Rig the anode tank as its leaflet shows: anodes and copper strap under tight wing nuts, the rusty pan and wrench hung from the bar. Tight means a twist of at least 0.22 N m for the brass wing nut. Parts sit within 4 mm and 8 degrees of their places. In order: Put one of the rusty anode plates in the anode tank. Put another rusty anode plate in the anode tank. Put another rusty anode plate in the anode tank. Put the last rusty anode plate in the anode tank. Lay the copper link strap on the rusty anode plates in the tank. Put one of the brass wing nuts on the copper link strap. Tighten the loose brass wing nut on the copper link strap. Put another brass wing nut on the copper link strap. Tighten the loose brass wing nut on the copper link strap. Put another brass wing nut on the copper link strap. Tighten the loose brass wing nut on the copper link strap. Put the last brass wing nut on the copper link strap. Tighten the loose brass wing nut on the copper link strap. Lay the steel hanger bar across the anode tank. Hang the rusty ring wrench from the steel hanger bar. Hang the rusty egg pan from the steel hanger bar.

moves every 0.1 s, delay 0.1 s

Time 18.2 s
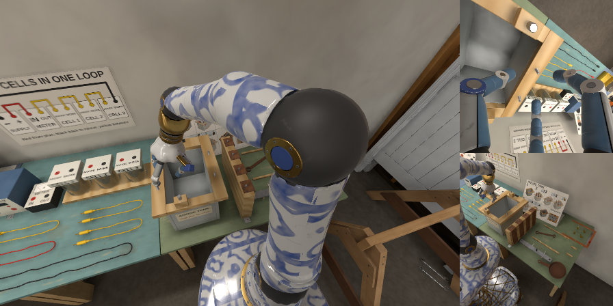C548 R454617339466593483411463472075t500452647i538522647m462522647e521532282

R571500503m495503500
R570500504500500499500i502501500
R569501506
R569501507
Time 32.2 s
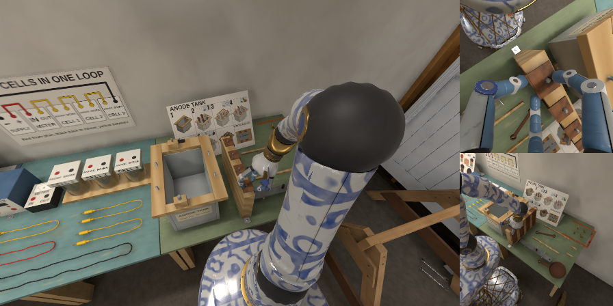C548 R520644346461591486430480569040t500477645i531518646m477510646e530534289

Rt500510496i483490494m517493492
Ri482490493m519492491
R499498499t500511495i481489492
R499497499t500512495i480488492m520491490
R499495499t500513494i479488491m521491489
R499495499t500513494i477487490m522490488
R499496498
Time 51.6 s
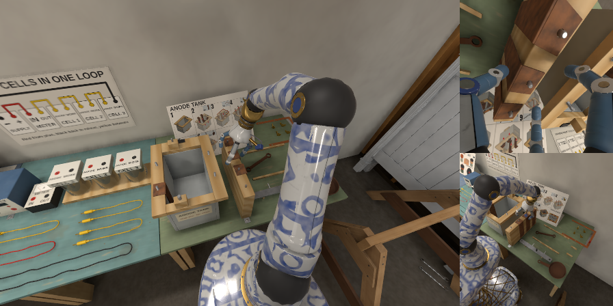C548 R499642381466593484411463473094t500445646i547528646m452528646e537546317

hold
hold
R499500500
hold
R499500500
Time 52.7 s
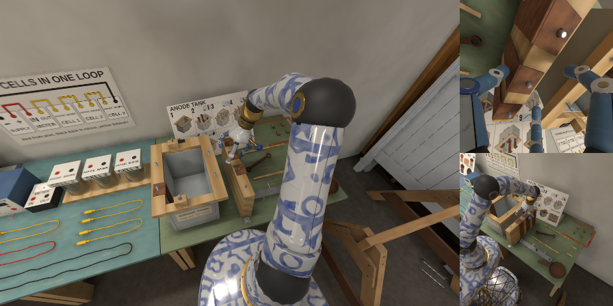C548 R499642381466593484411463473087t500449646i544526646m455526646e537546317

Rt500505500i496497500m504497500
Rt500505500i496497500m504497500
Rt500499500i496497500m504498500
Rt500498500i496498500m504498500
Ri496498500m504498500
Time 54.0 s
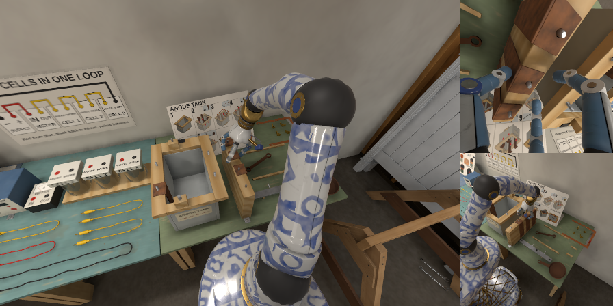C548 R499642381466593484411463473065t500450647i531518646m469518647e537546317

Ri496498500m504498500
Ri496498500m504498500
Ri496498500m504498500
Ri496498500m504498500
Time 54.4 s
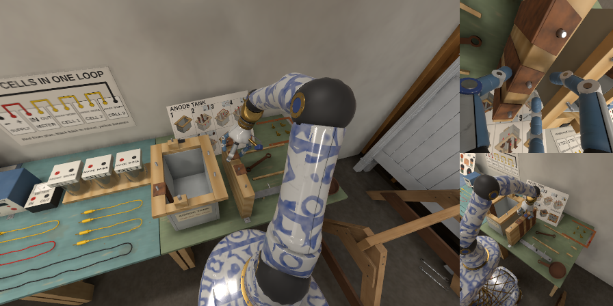C548 R499642381466593484411463473058t500450647i526515646m474515647e537546317

Ri496498500m504498500
Ri496498500m504498500
Ri496498500m504498500
Ri496497500m504497500
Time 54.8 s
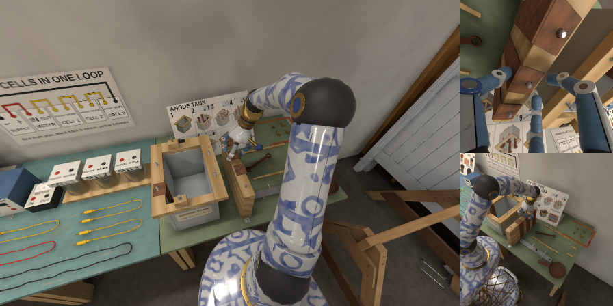C548 R499642381466593484411463473051t500450647i522513646m478513647e537546317

Ri496497500m504497500
Ri496497500m504497500
Ri496498500m504498500
Ri496498500m504498500
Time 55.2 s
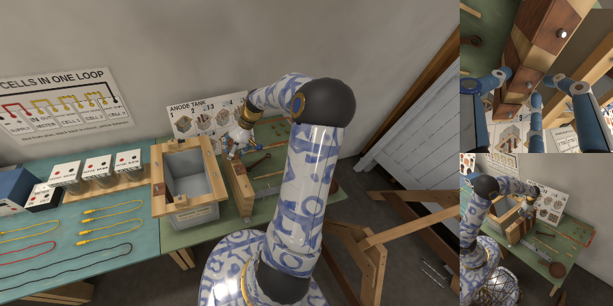C548 R499642381466593484411463473044t500450647i517510647m483510647e537546317

Ri496498500m504498500
Ri496498500m504498500
Ri496497500m505498500
Ri496497500m505497500
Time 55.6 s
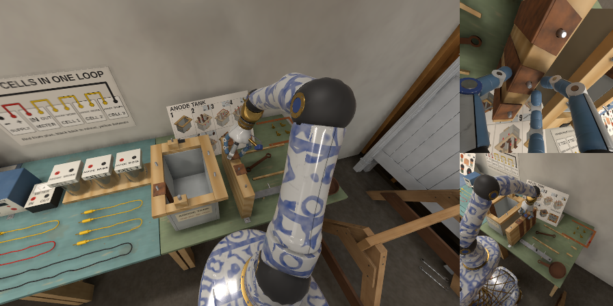C548 R499642381466593484411463473037t500450647i513507647m487507647e537546317

Ri495497500m505497500
Ri495498500m505497500
Ri495497500m505497500
Rm503498499
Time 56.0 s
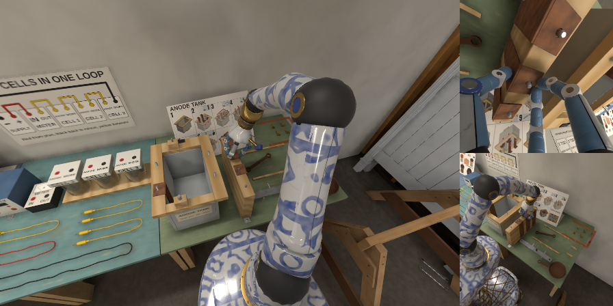C548 R499642381466593484411463473030t500450647i508505647m492505647e537546317

Rt500507499i493495495m507495495
Rt500514498i486492490m514491490
Rt500517498i482489487m518489487
hold
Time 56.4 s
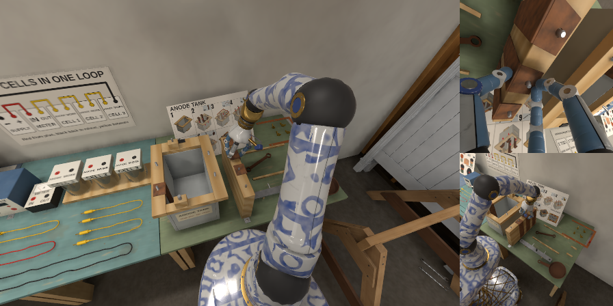C548 R499642381466593484411463473026t500452646i506504646m494504646e537546316

Rt500516498
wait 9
R500499500
R500498500
R500496500
R500494500
hold
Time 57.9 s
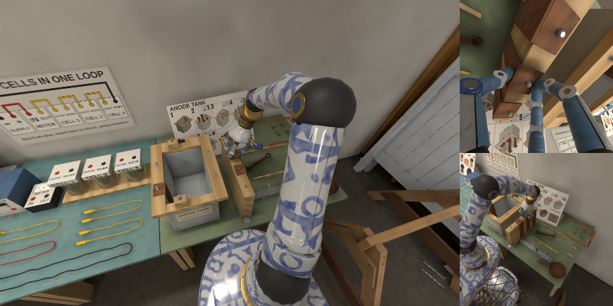C548 R499641381466593484411463473025t500452647i506504647m495504646e537545316

hold
hold
R500490500
R500480500
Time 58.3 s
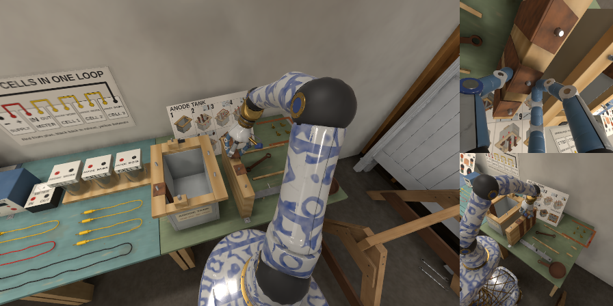C548 R499639381466593484411463473025t500452647i506504647m495504646e537545315

R500468500
R501457501
R502444501
R502435501t500516497
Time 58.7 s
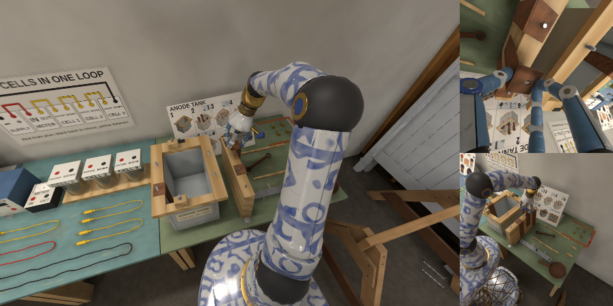C548 R499621381466593484411463473025t500452647i506504646m495504646e535541309

R502430500
R500430500
R493437498
R482448495499499500500
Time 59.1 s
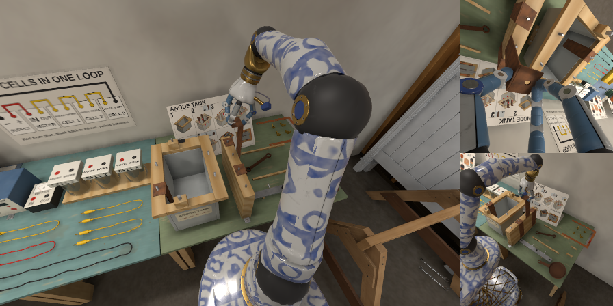C548 R499593381466593484411463473025t500452646i505504646m495504646e533539305

R462468491
R445486487
R435494485
R432495484500500500500
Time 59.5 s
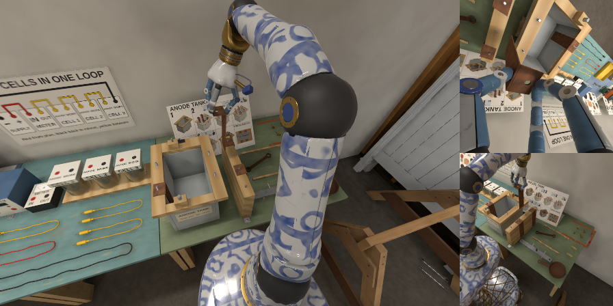C548 R478584376467593483411463472025t500452646i505504646m495504646e527539305

R431497483
R431499482
R431500482
R434503483
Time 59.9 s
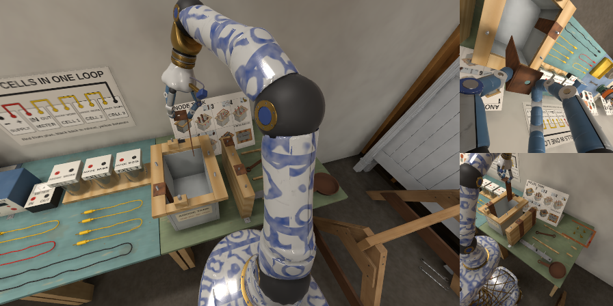C548 R449584368467593483411464472025t500452646i505504646m495504646e517541309

R448519488
R466537492
R482552495500500500500e499503506
R491560496e502503507
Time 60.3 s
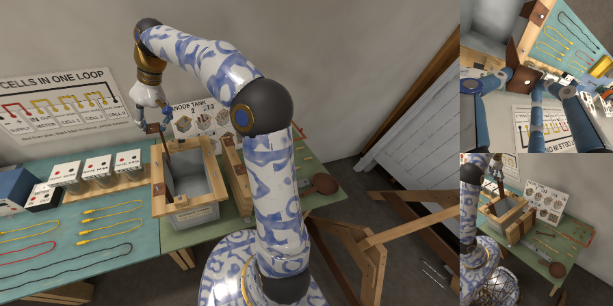C548 R432598364468593483411464472025t500452646i505504646m495504646e511544312

R495559498
R495551498
R495540499
R494532500501500500500
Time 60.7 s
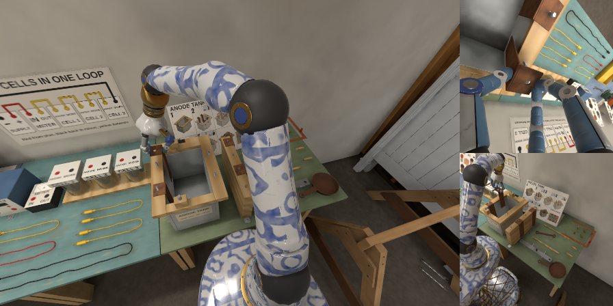C548 R429620363467593483411464472025t500452646i505504646m495504646e511546316

R494526500
R495521499
R497512499
hold
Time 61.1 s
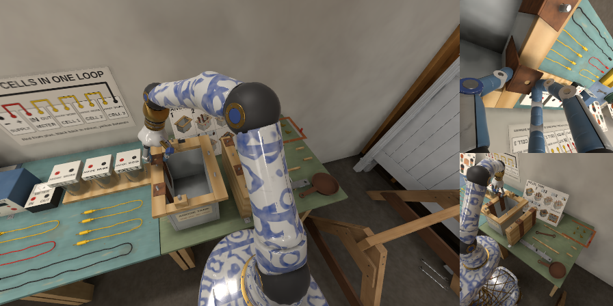C548 R427629363467593483411464472025t500452646i505504646m495504646e509549318

hold
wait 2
R499501499501500499500
R498504499502501498500
R498505500
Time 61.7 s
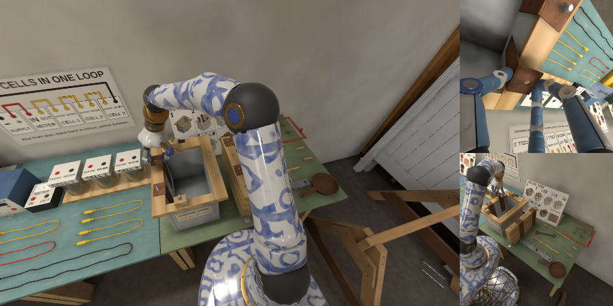C548 R426630362468594484411465472025t500452646i505504646m495504646e508549318

R500504500
R501504500
R500504500
R500503500
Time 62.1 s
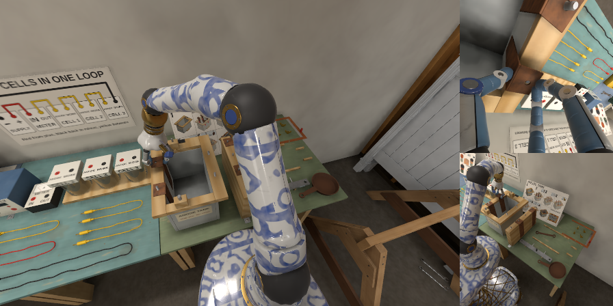C548 R426632363469594485410466472025t500453646i505504646m495504646e507549319

hold
hold
hold
R500504500
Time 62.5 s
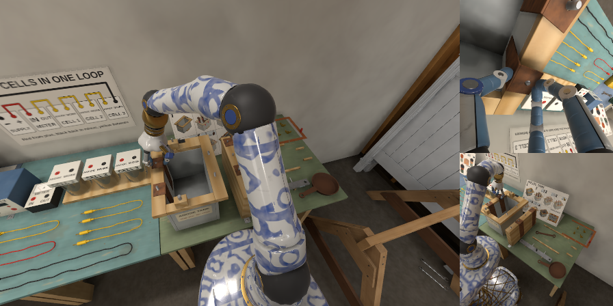C548 R426633363469594485410466472025t500453646i505504646m495504646e507549319

R500508500
R500509500
R501506499
R501503499
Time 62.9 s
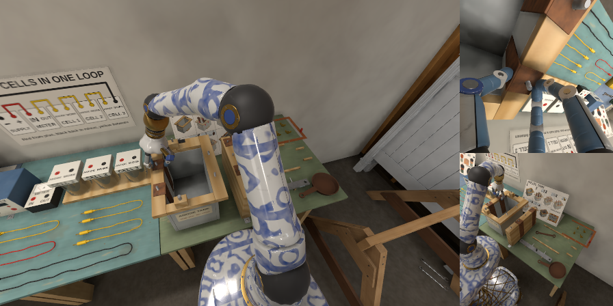C548 R426636363469594485410466472025t500453646i505504646m495504646e507550320

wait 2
R500500500t500514498i488492491m512492491
Rt500504500i510505500m490505500
Rt500494500i529516502m471516502
Rt500490500i542522501m458522501
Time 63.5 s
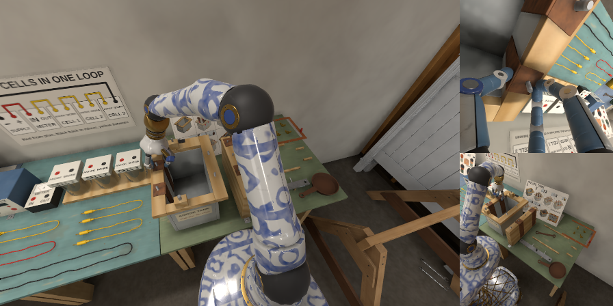C548 R426637362469594485410466472026t500453646i506505646m494505646e507550320

Rt500489500i537520500m463520500
Rt500494500i522512498m478512498
Rt500499500i509505498m491505498
hold
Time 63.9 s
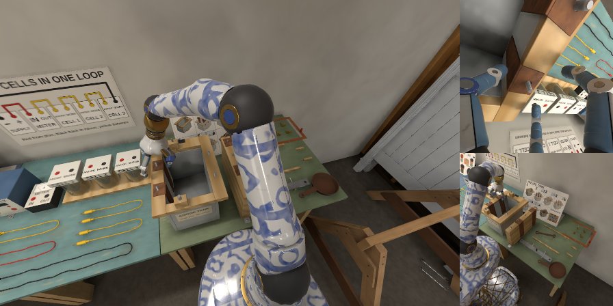C548 R426637362469594485410466472096t500443647i548528647m452528647e507550320

hold
hold
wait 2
R500489500t500504500i497498500m504498500
R503477499t500507500i492495500m508495500
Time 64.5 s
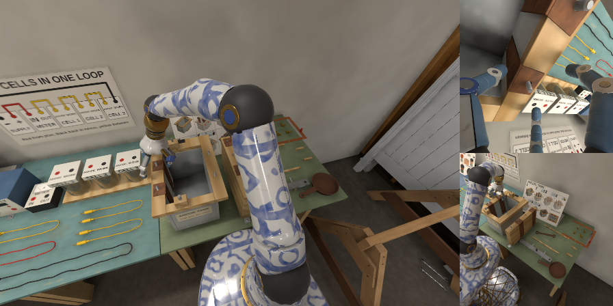C548 R426635362469594485410466472097t500444647i549528646m451528646e507550319

R512468499t500501500i498499500m501499500
R524464499i501501500
R543468500499499500500
R558475500
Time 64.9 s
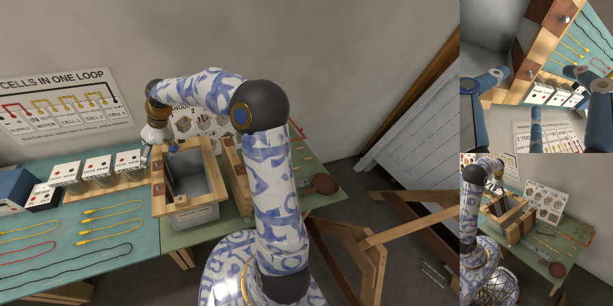C548 R436621362469594485410466472093t500445647i547527646m453527646e514543312

R565478500499500501500
R567479500
R569479500
R570480499
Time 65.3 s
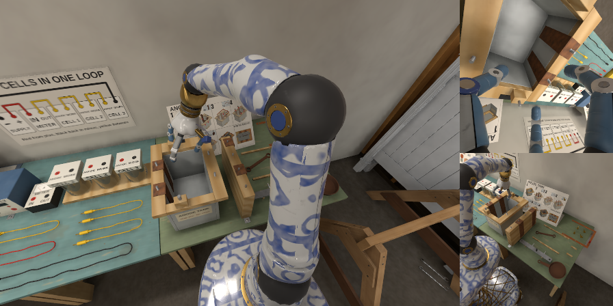C548 R464612363467593486411464472094t500445647i548527646m452527646e525536298

R569481498498500500500
R567482497
R562485499
R555491500499499500500
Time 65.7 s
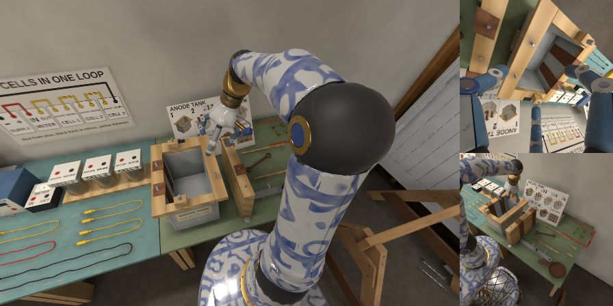C548 R492604362466593485411463473094t500445647i548527646m452527646e528533287

R541507500
R527525499
R514541499499500499500
R506551501
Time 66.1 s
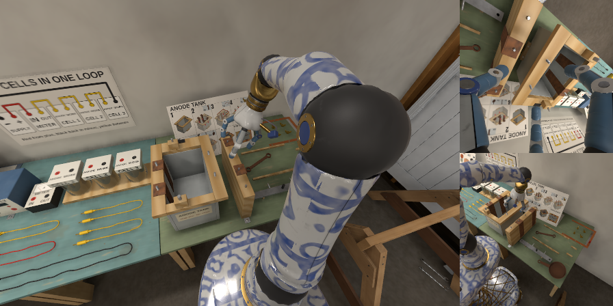C548 R504611362466593484412463472094t500445647i548527646m452527646e530533287

R502553501
R500549500
R500540499
R501532499
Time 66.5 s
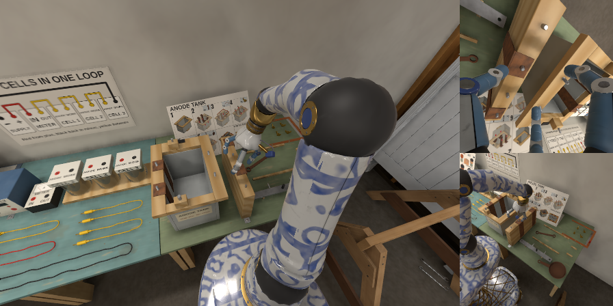C548 R505634362466592483412462472094t500445647i548527646m452527646e534536297

R501524500
R500517500
R500509499
hold
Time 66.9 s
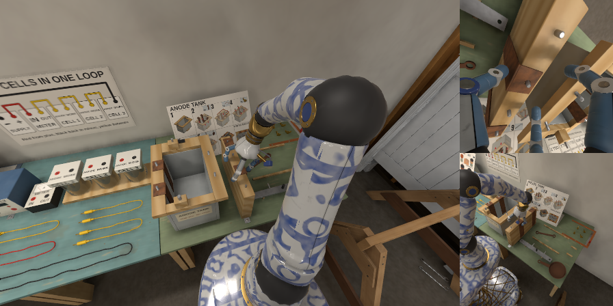C548 R505642362466593483411463472094t500445647i548527646m452527646e535538301

R500500500
hold
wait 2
R500498501
R500498503
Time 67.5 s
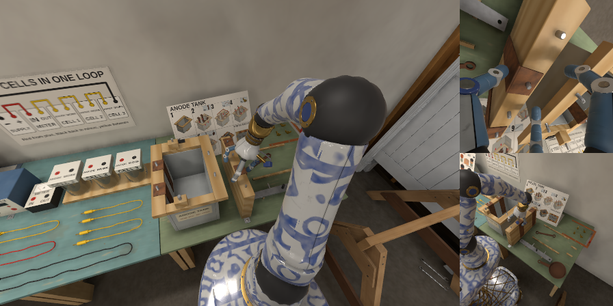C548 R505642362467593483411463472094t500445647i548527646m452527646e535538301

hold
hold
hold
Rt500505500i495497500m505498500
hold
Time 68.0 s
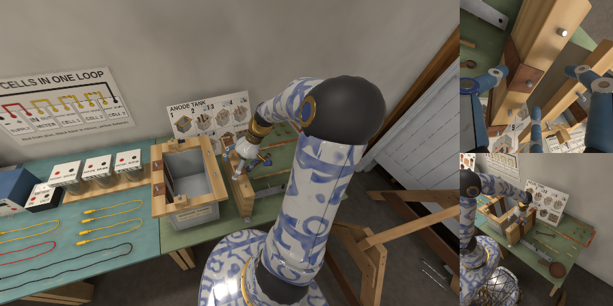C548 R505642362467593483411463472094t500445647i548527646m452527646e535538302

Rt500505500m505498500
Rt500505500i495497500m505497500
Rt500505500m505497500
Rt500499500i496497500
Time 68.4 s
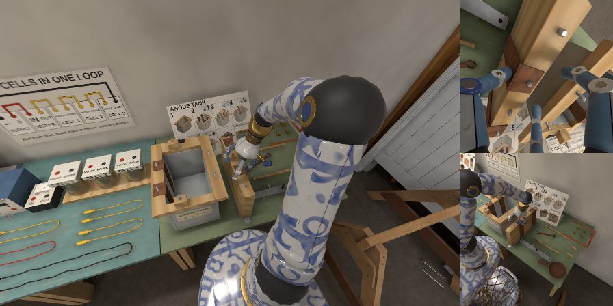C548 R505642362467593483411463472081t500451647i542524646m458524646e535538302

Rt500499500i496498500m504497500
Ri496498500m504498500
Ri496498500m504498500
Ri496498500m504498500
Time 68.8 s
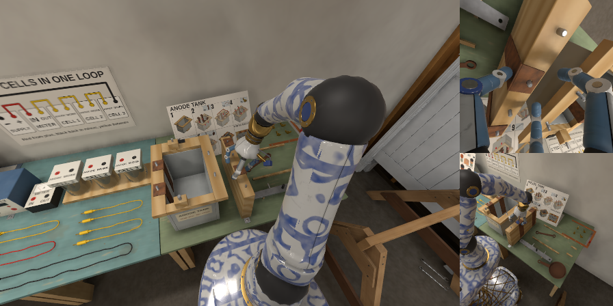C548 R505642362467593483411463472074t500451647i537521646m463521646e535538302

Ri496498500m504498500
Ri496498500m504498500
Ri496498500m504498500
Ri496498500m504498500
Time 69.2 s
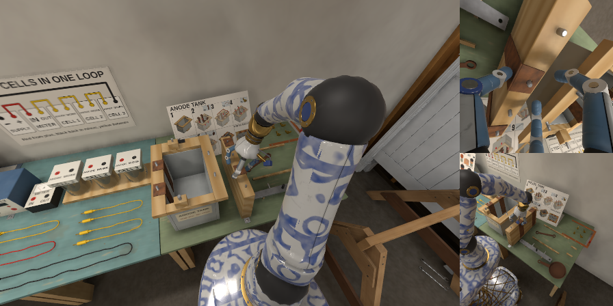C548 R505642362467593483411463472068t500451647i533519646m467519646e535538302

Ri496498500m504498500
Ri496497500m504497500
Ri496497500m504497500
Ri496498500m504498500
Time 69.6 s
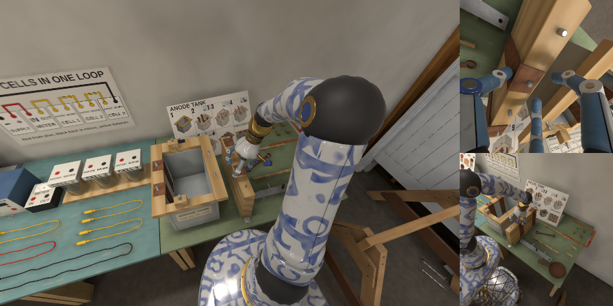C548 R505642362467593483411463472060t500451647i528516646m472516646e535538302

Ri496498500m504498500
Ri496498500m504498500
Ri496498500m504498500
Ri496498500m504498500
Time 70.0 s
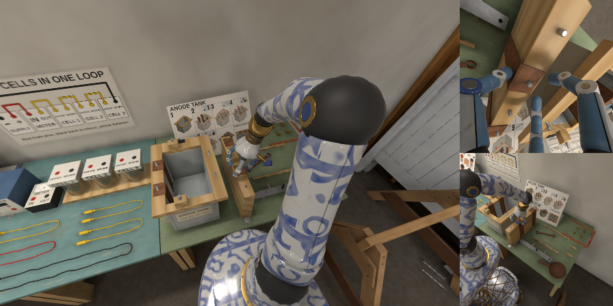C548 R505642362467593483411463472054t500451647i524514646m476514646e535538302

Ri496498500m504498500
Ri496497500m504498500
Ri496497500m504497500
Ri496497500m504497500
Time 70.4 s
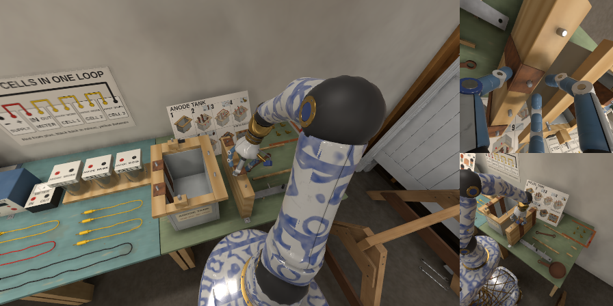C548 R505642362467593483411463472047t500451647i519511646m481511646e535538302

Ri496498500m504497500
Ri496498500m504498500
Ri496498500m504498500
Ri496498500m504498500
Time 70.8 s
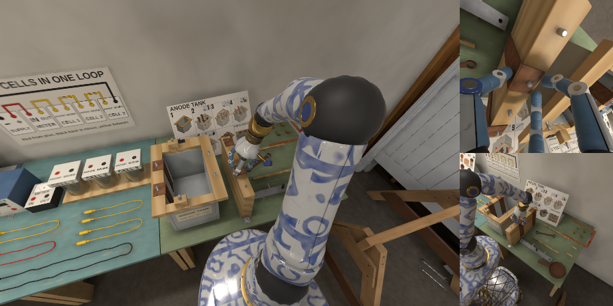C548 R505642362467593483411463472040t500451647i515509647m485508647e535538302

Ri496498500m504498500
Ri496497500m504497500
Ri496497500m504497500
Ri495497500m504497500
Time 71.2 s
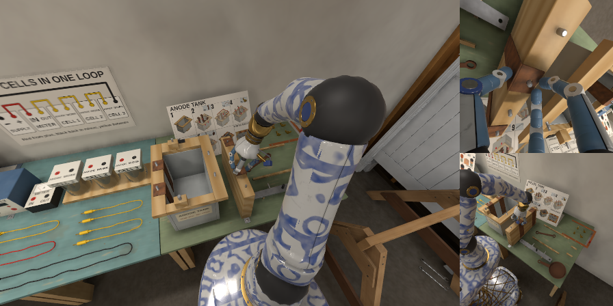C548 R505642362467593483411463472033t500451647i510506647m490506647e535538302

Ri495497500m505497500
Ri495497499m505497499
Rt500504500i495497497m505497497
Rt500510499i489493492m511493492
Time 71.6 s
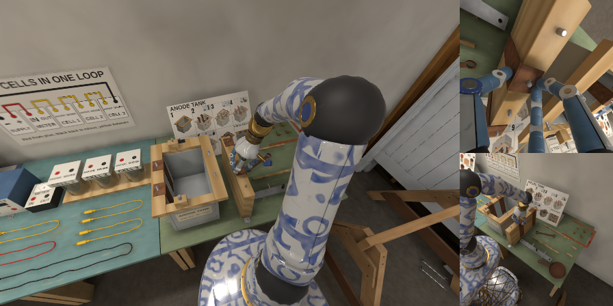C548 R505642362466593483411463472028t500451647i507504648m493504648e535538302

Rt500516497i484490487m516490487
Rt500516497i483490487m517490487
Rt500517497
hold
Ri483489488
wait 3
R500490500
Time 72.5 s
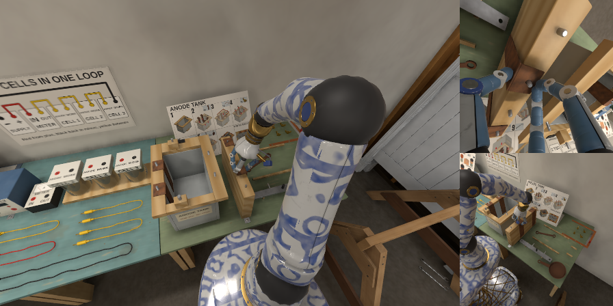C548 R505642362467593483411463472025t500452646i505504646m494504646e535538302

R500479500
R501468500
R502458501
R502445501
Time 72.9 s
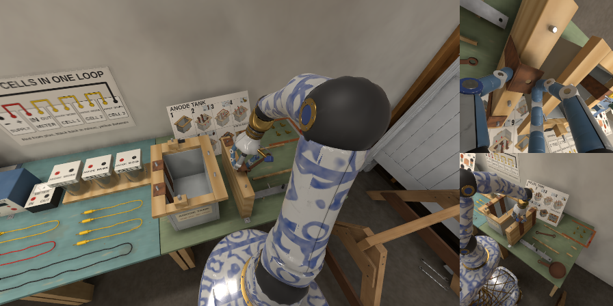C548 R505632362467593484411463472025t500452646i505504646m495504646e533535295

R502435501
R502432502
R501433503
R500437501500503500500
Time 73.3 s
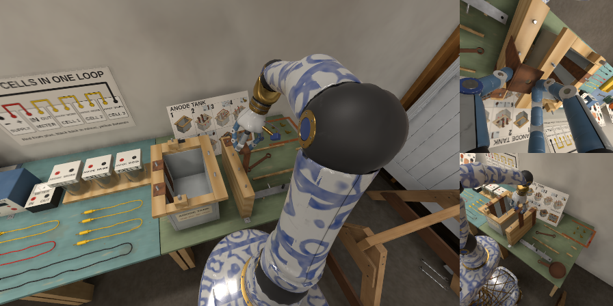C548 R506605363467593484411463473025t500452646i505504646m495504646e530533287

R499445499500509500500
R495463496499521499500
R491481494499532499500
R487493492500540500500
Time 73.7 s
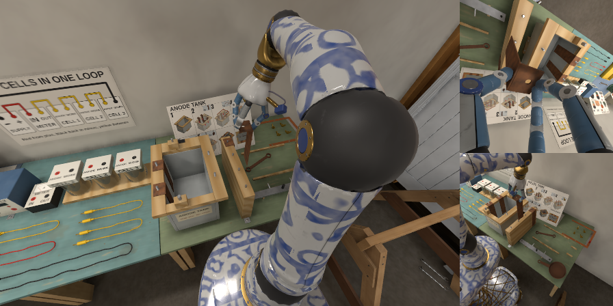C548 R505586362465593491407465493025t500452646i505504646m495504646e527532279

R486497492500544500500
R487498493500546500500e479502463
R487498493500546500500e477504465
R486498492500546500500e476506468
